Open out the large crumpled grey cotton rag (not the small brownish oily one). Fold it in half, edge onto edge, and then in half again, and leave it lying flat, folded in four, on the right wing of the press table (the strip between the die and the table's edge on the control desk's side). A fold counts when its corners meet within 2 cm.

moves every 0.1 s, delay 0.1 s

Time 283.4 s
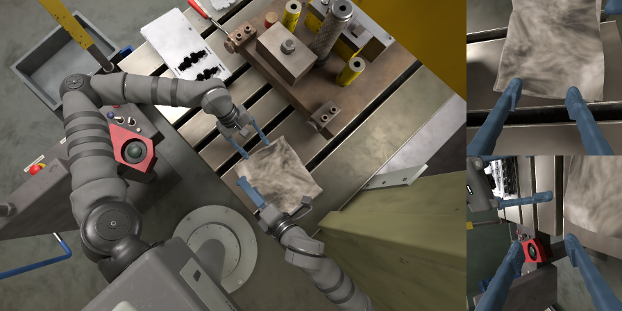C579 R511706265450558564550580466060e593699165 L520724296552576460421526445065e405664321

L484511464480476502500
R500498499 L486512465482479503500
L490509473487485502500
hold
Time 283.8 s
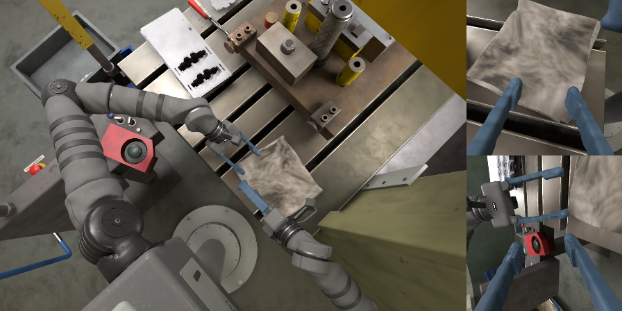C579 R512703263446556563549582469060e595697161 L515727285560569460438510423065e395662316

hold
hold
L500501499499500500500
hold
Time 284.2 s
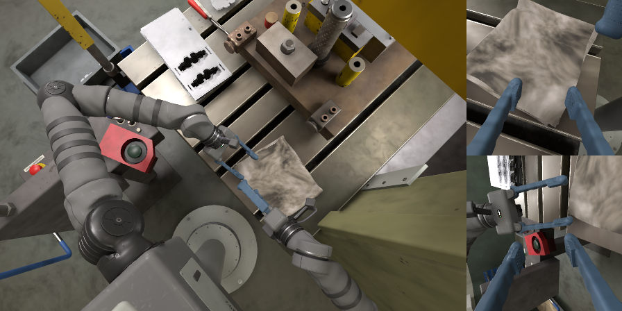C579 R512703263446556563549582469060e595697161 L514728283562568460441506419065e393662315

hold
L500500500
hold
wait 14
L493486507504503502500
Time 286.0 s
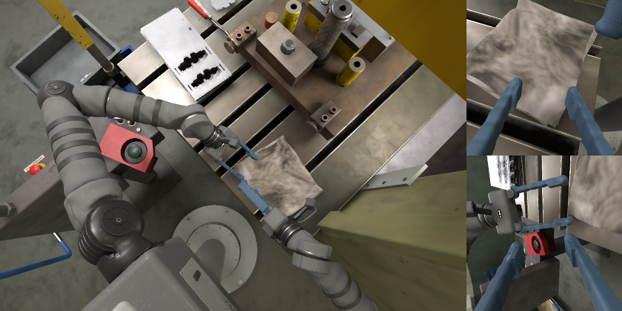C579 R512703263446556563549582469060e595697161 L514728283562567460441506419065e393662315

L487471514507506503500
L481458521510508504500
L479454523511510505500
L478454523512511506500
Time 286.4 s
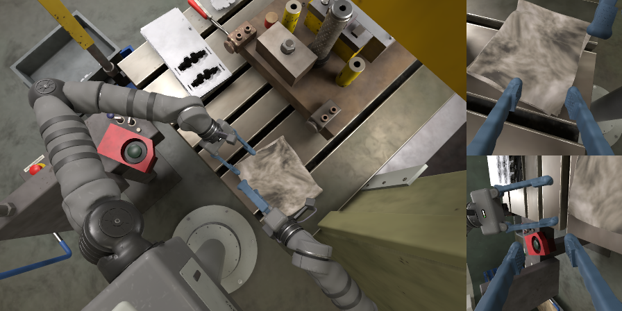C579 R512703263446556563549582469060e595697161 L510720287558572462437510423065e391658315

L477455523512512507500
L476455523512513507500
L475456524512514508500
L474457524512514508500
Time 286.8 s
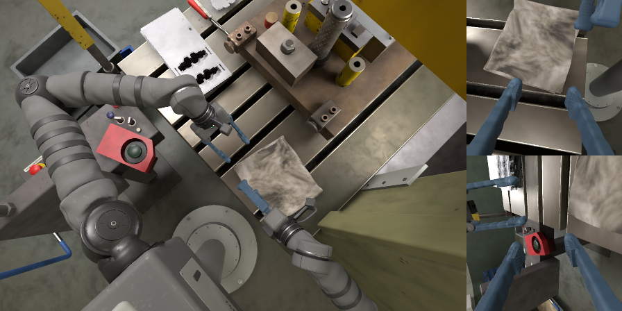C579 R512703263446556563549582469060e595697161 L503706294548580465427515433065e388652314

L475459522512513508500
L482470516509510506500
hold
L496494504
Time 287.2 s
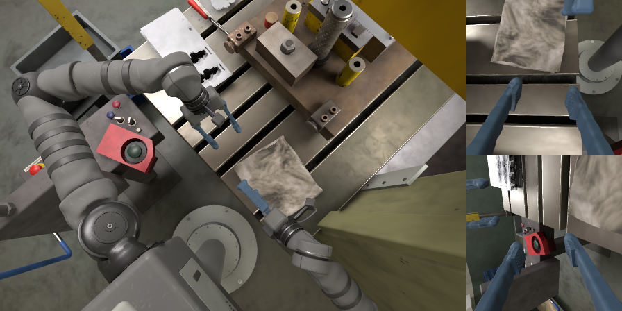C579 R512703263446556563549582469060e595697161 L496694301538587470418517445065e388649314

hold
hold
hold
hold
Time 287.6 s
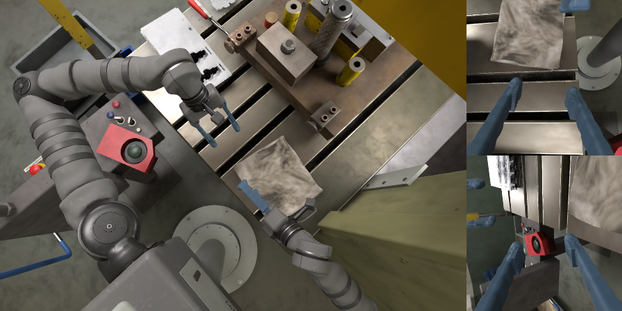C579 R512703263446556563549582469060e595697161 L495693301537588470417516447065e389649314

hold
hold
hold
hold
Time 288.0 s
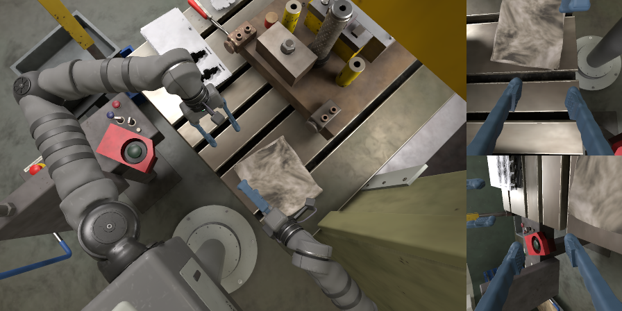C579 R512703263446556563549582469060e595697161 L495693301536588470417516447065e389649314

hold
hold
hold
hold
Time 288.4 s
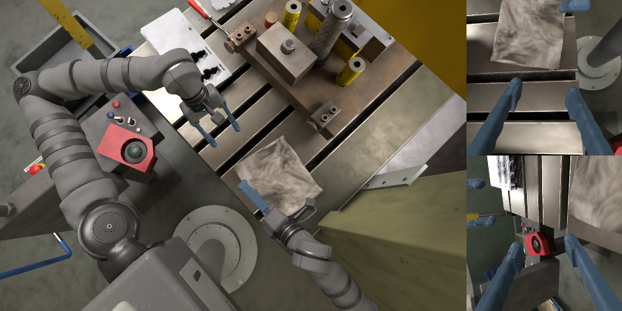C579 R512703263446556563549582469060e595697161 L495693301536588470417516447065e389649314

done
